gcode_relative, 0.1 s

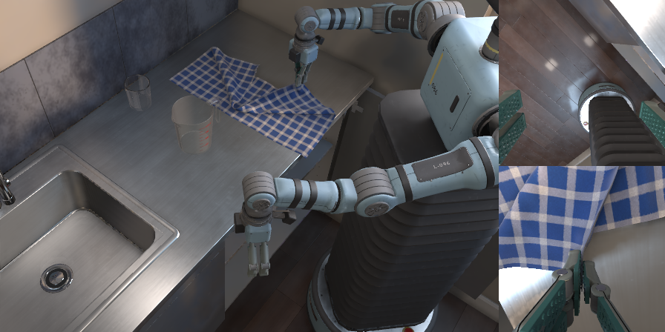R 307 -449 969, -2 2 -100, 56 -83 -3, 2. L 552 212 1054, 0 0 -100, 0 -100 0, 120. Camera 675 782 2090, -11 -61 -78, -99 13 4

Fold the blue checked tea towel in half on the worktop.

T1 G91 G1 X0.4 Y3.0 Z5.2 A0.3 B0.2 C-2.0 S0.0
